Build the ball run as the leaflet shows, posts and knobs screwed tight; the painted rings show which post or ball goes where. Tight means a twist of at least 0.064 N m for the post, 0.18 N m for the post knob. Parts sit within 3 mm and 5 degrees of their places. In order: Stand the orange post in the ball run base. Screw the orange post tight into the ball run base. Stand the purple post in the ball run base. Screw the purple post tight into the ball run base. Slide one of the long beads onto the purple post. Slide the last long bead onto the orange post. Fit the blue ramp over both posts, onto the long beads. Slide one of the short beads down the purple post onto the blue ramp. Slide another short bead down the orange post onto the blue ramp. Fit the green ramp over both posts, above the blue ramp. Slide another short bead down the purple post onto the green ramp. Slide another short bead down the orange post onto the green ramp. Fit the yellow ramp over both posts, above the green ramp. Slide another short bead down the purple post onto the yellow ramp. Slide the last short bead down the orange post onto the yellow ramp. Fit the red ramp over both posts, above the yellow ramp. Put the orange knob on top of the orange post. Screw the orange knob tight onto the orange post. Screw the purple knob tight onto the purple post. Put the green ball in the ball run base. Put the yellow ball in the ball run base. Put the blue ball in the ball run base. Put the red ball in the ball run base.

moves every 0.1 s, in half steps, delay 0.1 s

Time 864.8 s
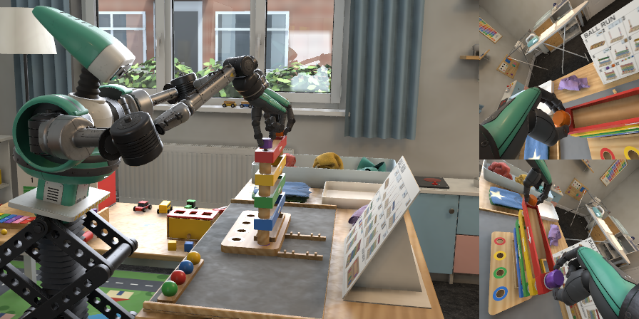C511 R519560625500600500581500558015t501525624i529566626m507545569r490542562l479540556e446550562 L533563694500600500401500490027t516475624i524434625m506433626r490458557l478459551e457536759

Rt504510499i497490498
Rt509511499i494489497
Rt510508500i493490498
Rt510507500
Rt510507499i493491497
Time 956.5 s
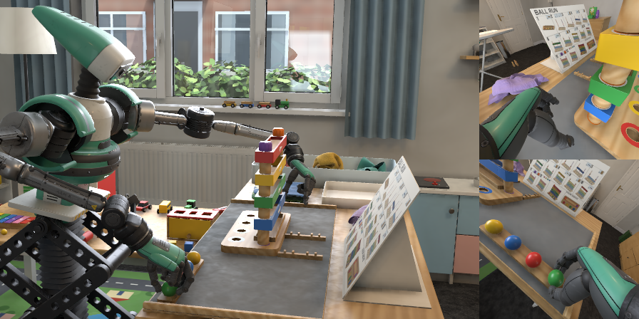C511 R464631548499598521600500501030t516523624i524568625m506568625r490543556l478542551e365547533 L549621709467587463425500566058t516502626i515402626m506456575r490460566l478461560e469564743

hold
Rt499509498
hold
hold
hold
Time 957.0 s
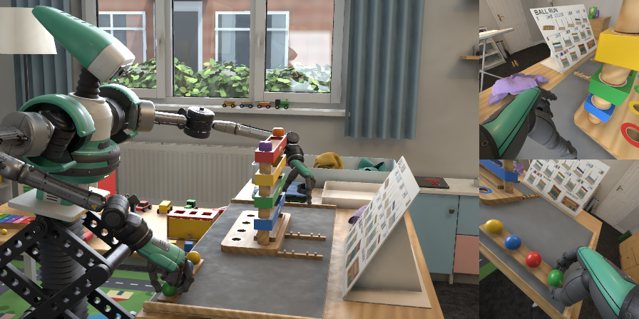C511 R464631548499598521600500501030t514523624i524568625m506568625r490543556l478542551e365547533 L549621709467587463425500566072t515512623i515394624m506456575r490460566l478461560e469564743

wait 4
Rt502509498
hold
hold
L506506502t500494502i500507502e492500517
L506508499t500488502i500513502e491502518
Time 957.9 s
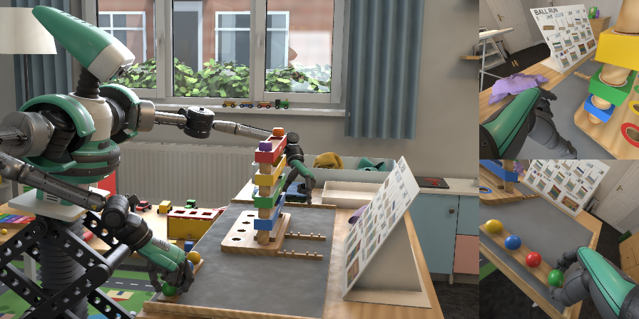C511 R464631548499598521600500501030t515523624i524568625m506568625r490543556l478542551e365547533 L549621709467587463425500566072t515512623i515394624m506456575r490460566l478461560e469564743

L504510498t500485501i500516501e491500518
L503512500t500489500i500512500e490498517
L501514498t500492500i500511500
L501514498t500490500i500512500
L501514498t500489500i500512500
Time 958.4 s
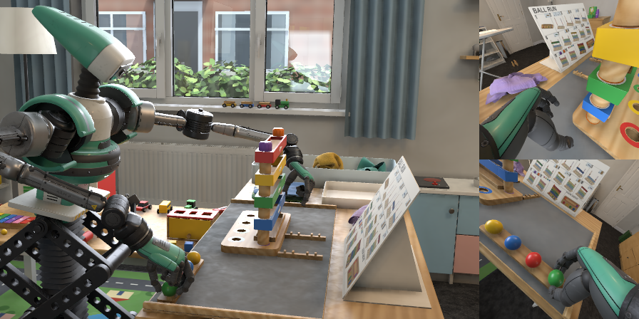C511 R463631548499598521600500501030t515523624i524568625m506568625r490543556l478542551e365547533 L547623708467587463425500566043t515494625i515416626m506456575r490460566l478461560e467566745

L502514497t500491500i500512500
L504512498t500491500i500512500
L506510499t500491500i500511500
Lt500490500i500506500
L506506502t500492500
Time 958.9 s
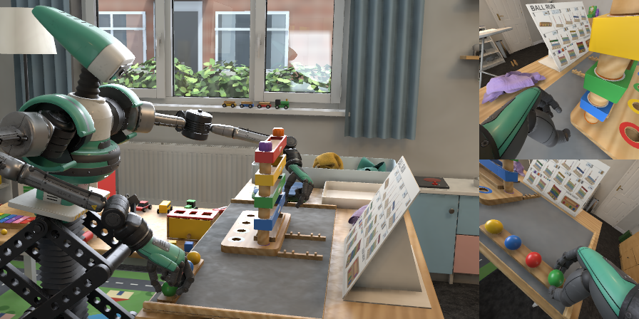C511 R464631548499598521600500501030t515523624i524568625m506568625r490543556l478542551e365547533 L547625707467587463425500566020t515480625i515433626m506457574r490460566l478461560e467567746

Lt501496499i501506499m500500499r500499499l501499499
Lt500497500i500501500m499500500r500499500l501500500
Lt500497499i500502499
Lt500493499i500504499m500500499r500500499l500500499
Lt500498500i500498500m501500500r500501500l500499500
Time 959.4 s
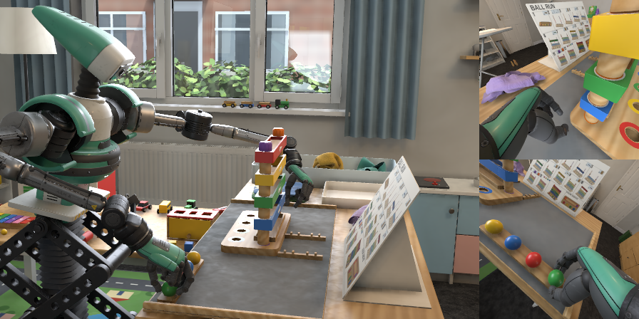C511 R464631548499598521600500501030t515523624i524568625m506568625r490543556l478542551e365547533 L547625707467587463425500566010t515472624i516438625m506457574r490459566l479461560e467567746

L506508502l500499500
L506512502m500500501r500500501l500500501
L504518501
L503522500
L501526498
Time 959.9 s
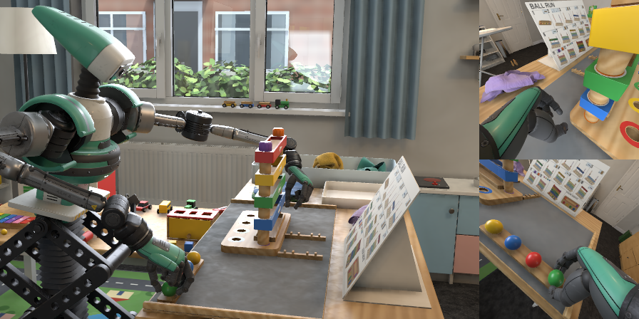C511 R464631548499598521600500501030t515523624i524568625m506568625r490543556l478542551e365547533 L546626707467587463425499566008t515470624i516437625m506456575r490460566l478461560e467568746

L501528498
L504528498
L506526499
L506520499
L506514502
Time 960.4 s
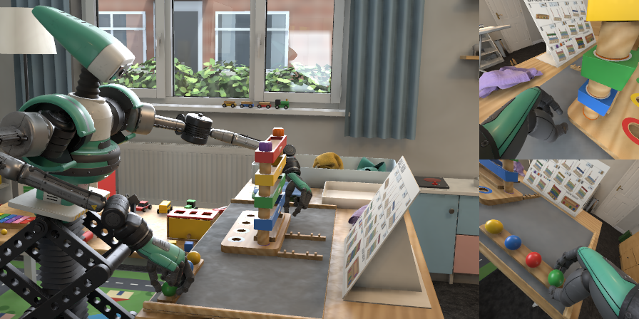C511 R464631548499598521600500501030t515523624i524568625m506568625r490543556l478542551e365547533 L546632705467587463425500566008t515470624i516437625m506456575r490460566l478461560e467571744

L506508502498500499500
hold
hold
hold
hold
L504504501
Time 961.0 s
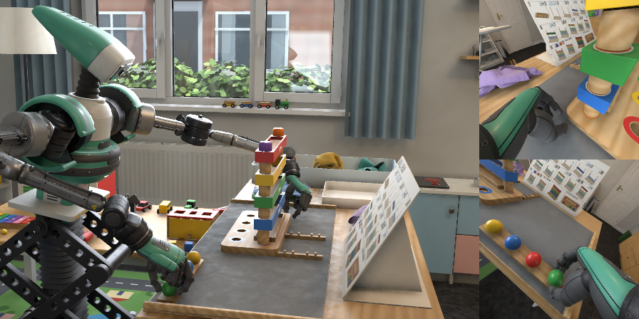C511 R464631548499598521600500501030t515523624i524568625m506568625r490543556l478542551e365547533 L545633705467587462425500566008t515470624i516437625m506456575r490460566l478461560e466571745

L501504498
L500504497
L499504494
L499504492
L498506493
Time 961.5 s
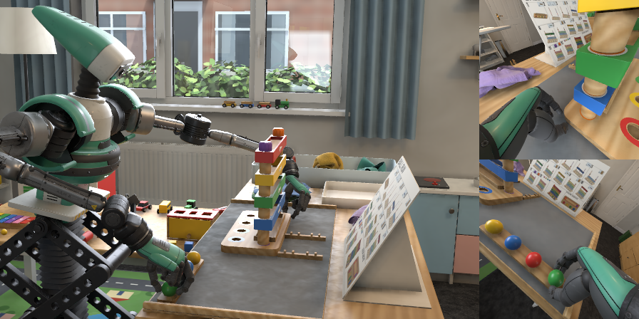C511 R463631548499598521600500501030t515523624i524568625m506568625r490543556l478542551e365547533 L544633704467587462425500566008t515470624i516437625m506456575r490460566l478461560e465571747

L498504493
L498504493
L495504494
L493506492500500503500i500502500
L492506491i500503500
